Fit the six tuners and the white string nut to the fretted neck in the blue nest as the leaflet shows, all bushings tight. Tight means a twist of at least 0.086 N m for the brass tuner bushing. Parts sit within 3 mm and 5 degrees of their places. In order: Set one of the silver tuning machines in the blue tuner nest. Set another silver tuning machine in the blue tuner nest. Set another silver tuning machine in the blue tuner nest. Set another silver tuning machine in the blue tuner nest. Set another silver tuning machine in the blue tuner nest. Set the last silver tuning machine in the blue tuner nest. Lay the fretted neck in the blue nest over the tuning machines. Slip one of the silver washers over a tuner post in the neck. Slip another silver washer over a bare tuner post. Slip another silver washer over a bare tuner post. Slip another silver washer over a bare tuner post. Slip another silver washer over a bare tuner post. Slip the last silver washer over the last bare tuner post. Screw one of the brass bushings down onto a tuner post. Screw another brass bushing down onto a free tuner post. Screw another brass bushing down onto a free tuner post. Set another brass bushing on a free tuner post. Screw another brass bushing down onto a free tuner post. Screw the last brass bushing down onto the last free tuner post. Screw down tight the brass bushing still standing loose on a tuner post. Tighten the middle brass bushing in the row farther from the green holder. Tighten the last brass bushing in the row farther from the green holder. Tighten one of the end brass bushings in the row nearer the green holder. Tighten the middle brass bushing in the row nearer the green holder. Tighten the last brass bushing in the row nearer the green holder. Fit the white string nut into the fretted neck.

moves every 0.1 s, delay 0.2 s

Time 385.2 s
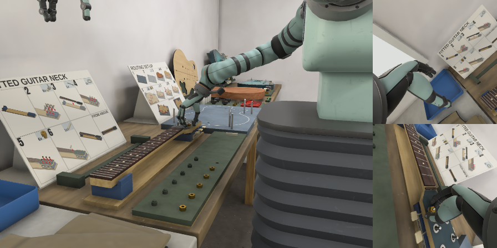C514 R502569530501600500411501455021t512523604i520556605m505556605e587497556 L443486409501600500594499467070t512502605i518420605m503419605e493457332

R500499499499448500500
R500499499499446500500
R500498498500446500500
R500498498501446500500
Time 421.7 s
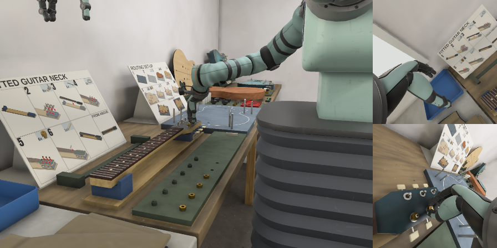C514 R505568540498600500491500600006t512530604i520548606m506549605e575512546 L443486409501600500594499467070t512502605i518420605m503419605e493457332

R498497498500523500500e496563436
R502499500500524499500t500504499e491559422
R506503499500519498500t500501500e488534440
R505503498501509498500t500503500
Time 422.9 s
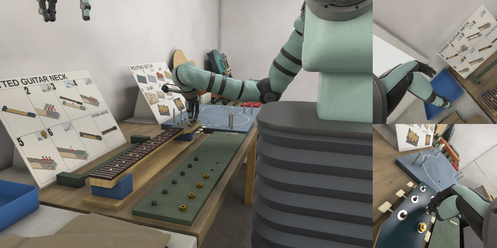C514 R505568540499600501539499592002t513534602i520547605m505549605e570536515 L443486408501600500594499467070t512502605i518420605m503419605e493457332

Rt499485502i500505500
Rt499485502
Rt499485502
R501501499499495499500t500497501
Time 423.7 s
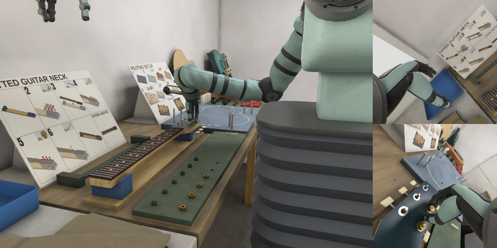C514 R505569540499600501523499597024t513520605i520557605m505556605e574535521 L443486408501600500594499467070t512502605i518420605m503419605e493457332

R501499501499457500500
R501499500499450500500t500501500
R502499500499448500500
R502498500499448500500
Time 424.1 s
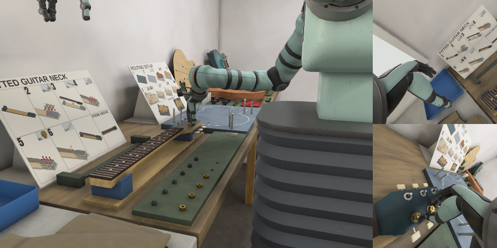C514 R505569540500600501453499588022t513522605i520557605m505556605e586523540 L443486408501600500594499467070t512502605i518420605m503419605e493457332

R502498500499448500500e522456530
R501498500499448501500e515456525
R501499500498448500500
R501498500498451500500
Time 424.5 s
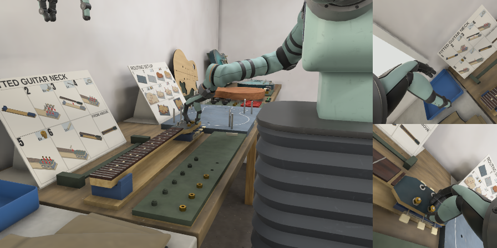C514 R505569539500600501407500537021t513523605i520556605m505556605e595505553 L443486409501600500594499467070t512502605i518420605m503419605e493457332

R501498501498458501500i500500501
R500498502499462501500
R499498502500463500500e487495501
R499498501500461500500e490517495
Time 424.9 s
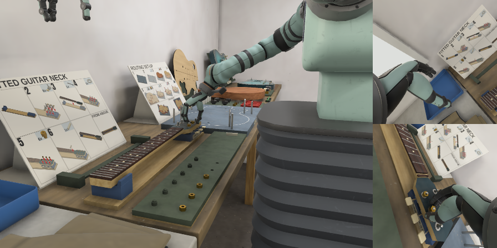C514 R505569539500600500405500470021t513523605i520556605m505556605e591490559 L443486409501600500594499467070t512502605i518420605m503419605e493457332

R500498499499457500500
R501499498498452500500
R500499498499449500500
R500498498500449500500
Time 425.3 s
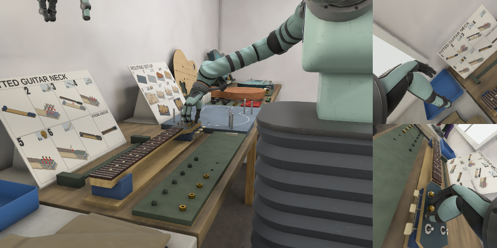C514 R506569540500600500443500418021t513523605i520556606m505556605e584497556 L443486409501600500594499467070t512502605i518420605m503419605e493458332

R500498498500448499500
R499498498500448499500
R499498499500451500500
R500498499501459500500
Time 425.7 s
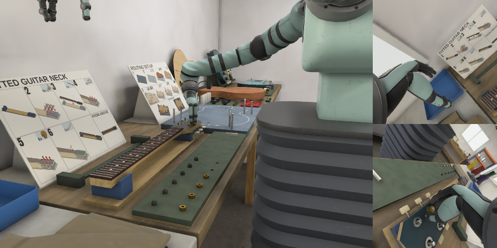C514 R506569539500600499518499402021t513523605i520556606m505556605e566500549 L443486409501600500594499467070t512502605i518420605m503419605e493458332

R501498498501471499500
R501498498501485499500
hold
R501498500500499500500
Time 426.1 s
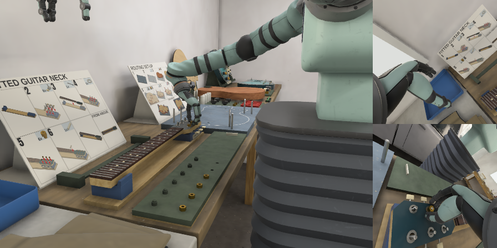C514 R506569539500600500558500419021t513523605i520556606m505556605e556500544 L443486408501600500594499467070t512502605i518420605m503419605e493457332

Rt500504500i500495500m500497501
Rt500505500i500494500m500496501
Rt500505500i500493500m500495500
Rt500505500i500495500m500494500
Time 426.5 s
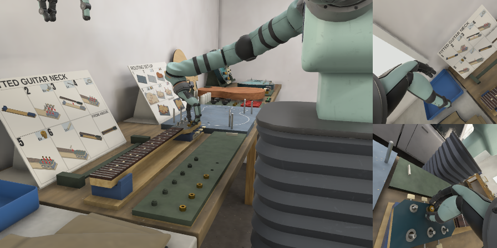C514 R506569539500600500559500419016t513525605i520553606m505554606e556500543 L443486409501600500594499467070t512502605i518420605m503419605e493457332

Rt500502499i500498499m500498499
Rt500506498i499497499m500498499
Rt501509497i499496498m500498498
hold
Rt501509497i499495498m500497499
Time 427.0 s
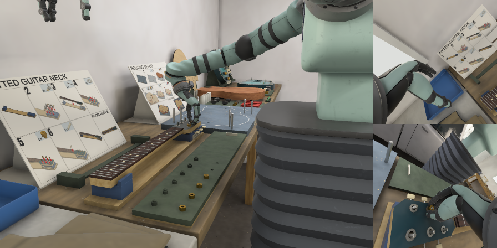C514 R506569540500600500559500419008t513528604i520549605m505549604e556500543 L443486409501600500594499467070t512502605i518420605m503419605e493457332

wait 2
R501498498500513500500
R501498499500527500500e515498510
R502498499500538500500e526498515
R502498499500547500500e537499518
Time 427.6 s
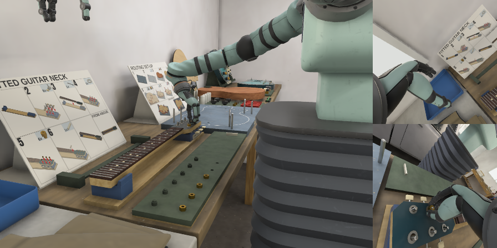C514 R506569539501600500542500409008t513528604i520548605m505549605e560500546 L443486409501600500594499467070t512502605i518420605m503419605e493457332

R501498500499552501500e544499518
R501499500499553501500e545497516
R501498499500553501500i500497500
R501498499500552501500
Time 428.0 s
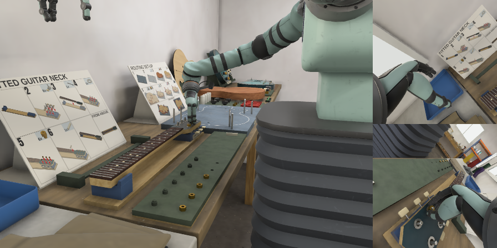C514 R505569539501600500467500406007t512529604i520547605m505549605e578499554 L443486409501600500594499467070t512502605i518420605m503419605e493457332

R501498499500548501500
R501499500500543501500i499497498m500496498
R501499499499540501500t501504500i499498499m500495498
R501499497499537501500t501506499m500497499e513506499
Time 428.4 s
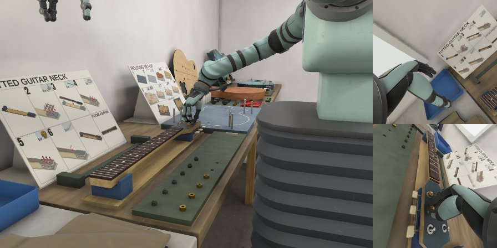C514 R505569540501600500412501452002t513532603i520545605m505549605e590492558 L443486409501600500594499467070t512502605i518420605m503419605e493458332

R501498497500536501500e519529491
R501499498501540500500t502507498m500496499e516539486
R501499500501547500500i500498499
R500499500501552501500i500497499m499495498
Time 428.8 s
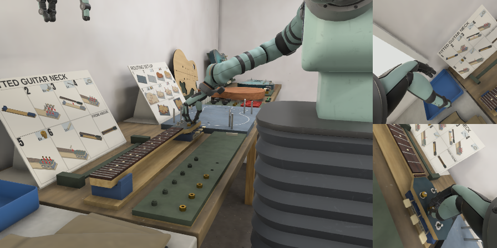C514 R505569539501600499400501509002t511533603i519545605m506549605e596500555 L443486409501600500594499467070t512502605i518420605m503419605e493457332

R499498500501554501500
R500499500501554500500t501506498
R500499500502553499500m500497499
R500498500502553499500
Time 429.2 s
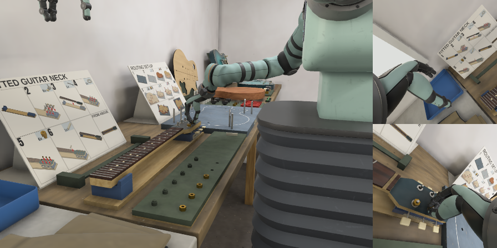C514 R505569540499600498437501578000t512533603i520544604m505547604e592519544 L443486409501600500594499467070t512502605i518420605m503419605e493457332

R500498500501554499500
R501498500501548499500e461535433
R501499499502537499500t501505498i499499500m500498499e465524435
R502500499502524498500t501505499
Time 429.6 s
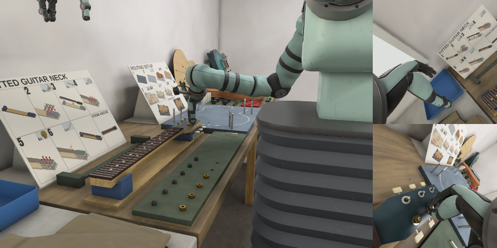C514 R505569540498600499511502599000t511533603i520544604m505547605e577536520 L443486408501600500594499467070t512502605i518420605m503419605e493457332

R503500499501511498500m500499500
Rt502504499
Rt501502500i500499500
Rm500499500
